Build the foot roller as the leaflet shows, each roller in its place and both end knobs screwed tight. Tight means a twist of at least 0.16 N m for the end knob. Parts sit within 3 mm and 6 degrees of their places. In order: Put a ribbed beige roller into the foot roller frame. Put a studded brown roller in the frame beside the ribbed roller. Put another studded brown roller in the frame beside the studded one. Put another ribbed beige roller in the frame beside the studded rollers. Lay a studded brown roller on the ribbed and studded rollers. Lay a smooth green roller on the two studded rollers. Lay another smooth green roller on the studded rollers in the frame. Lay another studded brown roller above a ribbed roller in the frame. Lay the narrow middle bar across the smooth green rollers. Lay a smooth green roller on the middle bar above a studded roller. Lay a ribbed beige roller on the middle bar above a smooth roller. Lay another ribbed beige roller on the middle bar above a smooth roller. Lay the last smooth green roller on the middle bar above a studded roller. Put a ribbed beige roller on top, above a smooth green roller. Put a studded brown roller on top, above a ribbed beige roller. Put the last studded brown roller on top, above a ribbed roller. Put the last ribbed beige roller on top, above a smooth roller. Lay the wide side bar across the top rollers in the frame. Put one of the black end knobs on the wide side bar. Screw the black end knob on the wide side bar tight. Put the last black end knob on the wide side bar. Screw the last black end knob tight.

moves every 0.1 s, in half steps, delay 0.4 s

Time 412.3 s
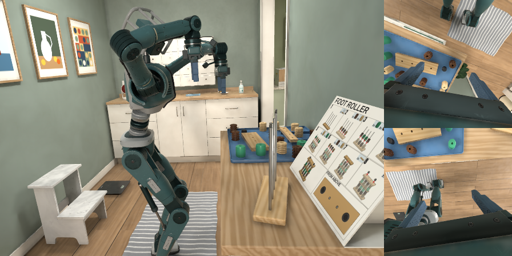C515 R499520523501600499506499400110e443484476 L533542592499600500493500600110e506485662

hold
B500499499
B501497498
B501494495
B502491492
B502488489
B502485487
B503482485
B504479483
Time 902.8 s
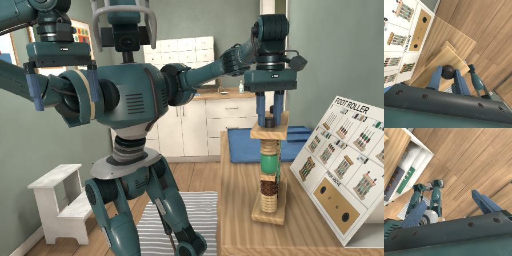C515 R430520390500600498434499425110e358484396 L544541402499600499400498496029e535504475

L501500498500582500500
L500500500498582499500
L500500500500584500500
L500500500500584500500
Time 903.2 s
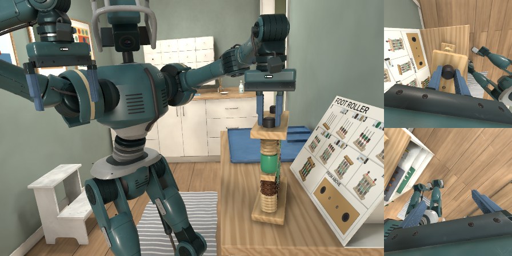C515 R430520390500600498434499425110e358484396 L544541401498600500411498546029e535504474

L500500500500582500500
L500500500500582500500
L500500500500582500500
L500500500500582500500
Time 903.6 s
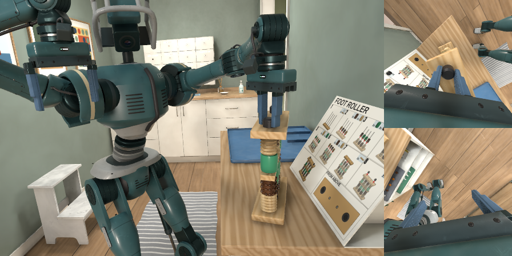C515 R430520390500600498434499425110e358484396 L543541401499600501453498588029e535505474

L500500500500584500500
L500500500500584500500
L500500500500582500500
L500500500500582500500
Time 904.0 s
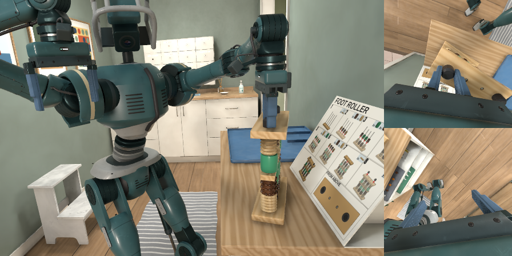C515 R430520390500600498434499425110e358484396 L543541402499600502517499598029e535505474

L500500500500566500500
L500500500500532500500
hold
hold
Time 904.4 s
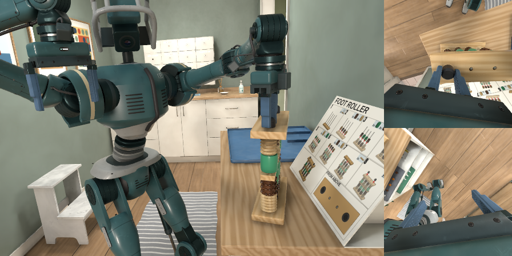C515 R430520390500600498434499425110e358484396 L543542402500600502570499571029e535505474

L500500500500500500516
hold
hold
hold
hold
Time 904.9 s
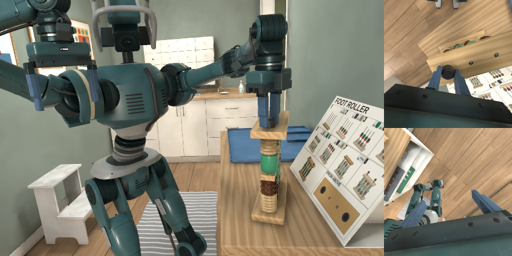C515 R430520390500600498434499425110e358484396 L543542402501600501580499560029e535505474

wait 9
L500500500500486500500
L500500500500462500500
L500500500500442500500
L500500500500436500500
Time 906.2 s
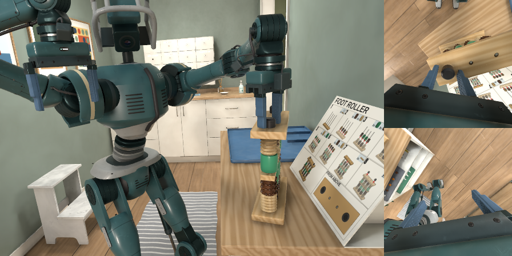C515 R430520390500600498434499425110e358484396 L543542402501600501580499560045e535505474

L499500502500436500500
L499500502500436500500
L500500500500436500500
L500500500500436500500
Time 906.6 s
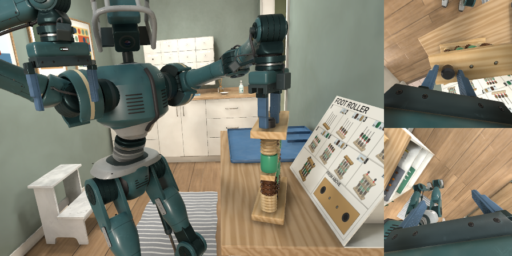C515 R430520390500600498434499425110e358484396 L543542402500600502559499581045e535505474

L500500500500436500500
L500500500500436500500
L500500500500436500500
L498500499500436500500
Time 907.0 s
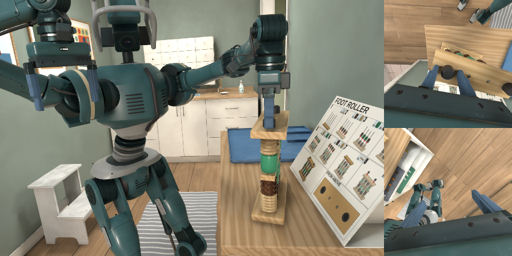C515 R430520390500600498434499425110e358484396 L543542402499600502516499599045e535505474

L500500500500436500500
L500500500500436500500
L500500500500436500500
L500500500500436500500
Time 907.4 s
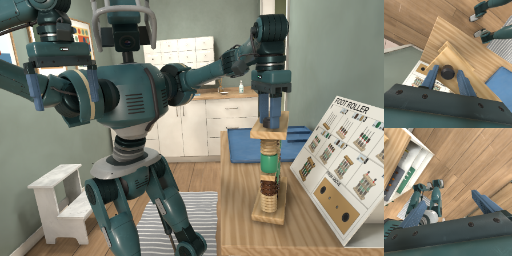C515 R430520390500600498434499425110e358484396 L543542402499600501470498595045e535505474

L500500500500438500500
L501500498500438500500
L501500498500436500500
L500500500500436500500
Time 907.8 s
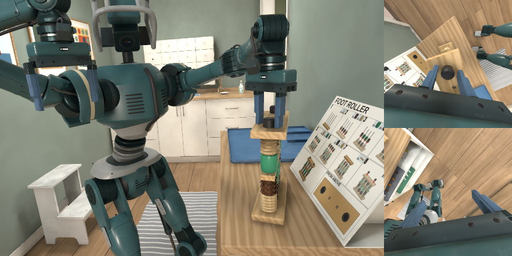C515 R430520390500600498434499425110e358484396 L543542401498600501430498571045e535505474

L499498502500436500500
L500498500500436500500
L500500500500436500500
L500502500500436500500
